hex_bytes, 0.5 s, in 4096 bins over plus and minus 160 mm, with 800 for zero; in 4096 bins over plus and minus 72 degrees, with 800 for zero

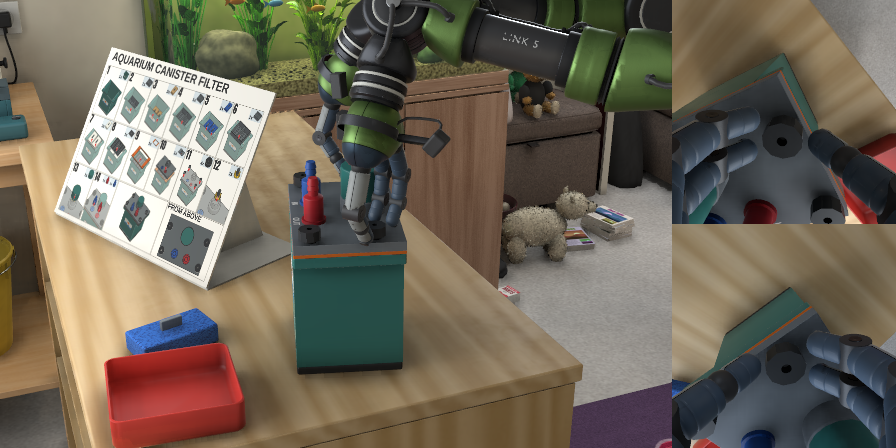R 24 462 1234, 9 99 -11, 90 -13 -42, 29, tips 0 -23 144, 12 23 146, -12 23 146. L 37 463 1055, 2 99 14, -47 13 -87, 31, tips 0 24 145, 12 -24 146, -12 -24 146. Base. Camera 672, -1 40 92, 100 2 0

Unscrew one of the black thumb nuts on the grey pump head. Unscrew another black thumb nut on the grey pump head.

81481580184F74BD91BBB80080E80780080980D8007F48027E97FA80C84C8ACD9BBB580080680E800800800800800800800800800
